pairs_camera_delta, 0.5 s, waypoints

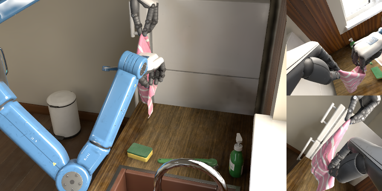R 14 -58 1460, 15 60 78, 26 -79 56, 0, tips 20 56 176, 30 68 177, 5 69 177, -18 70 173, -39 73 155. L 0 -272 1484, -2 93 37, -95 -13 27, 0, tips 21 -56 178, 30 -75 179, 6 -70 179, -17 -70 173, -40 -73 155. Camera 1001, -4 -86 -52

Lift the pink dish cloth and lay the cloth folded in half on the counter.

R: thumb thumb_x=+2 thumb_y=+9 thumb_z=-4 index index_x=-2 index_y=-5 index_z=-2 middle middle_x=+0 middle_y=-2 middle_z=-1 ring ring_x=+0 ring_y=+0 ring_z=+0 little little_x=+0 little_y=+0 little_z=+0 | L: position x=+0 y=+0 z=+0 grip=+1 thumb thumb_x=+2 thumb_y=-20 thumb_z=-7 index index_x=-1 index_y=+13 index_z=-5 middle middle_x=+0 middle_y=+5 middle_z=-3 ring ring_x=+0 ring_y=+0 ring_z=+0 little little_x=+0 little_y=+0 little_z=+0
